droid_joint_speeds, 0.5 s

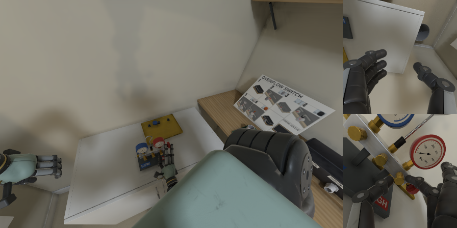R joints -37 2 -26 102 44 26 39, 390 -206 86, 95 -31 0, -18 -53 83, 21, tips 0 -21 144, 23 83 143, 0 18 146, -23 84 143. L joints 119 47 -112 121 -75 7 62, 501 212 318, 19 -4 -98, 19 98 0, 52, tips 0 36 145, 23 -34 147, 0 -34 147, -23 -34 147. Torso joints 830. Base. Head -40 46. Camera 115 -50 758, 53 -45 -72, -64 -77 0

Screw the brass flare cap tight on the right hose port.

[0.16, 0.22, -0.32, -0.05, 0.43, -0.15, -2.04, 0.86, 0.000, 0.008, 0.001, 0.000, 0.040, -0.027, 0.000, -0.006, 0.002, 0.000, 0.030, -0.022, 0.00, 0.00, 0.00, 0.00, 0.00, 0.00, 0.00, 0.59, 0.000, 0.000, 0.000, 0.000, 0.000, 0.000, 0.000, 0.000, 0.000, 0.000, 0.000, 0.000, -0.001, 0.000, 0.000, 0.000, 0.00, 0.00]
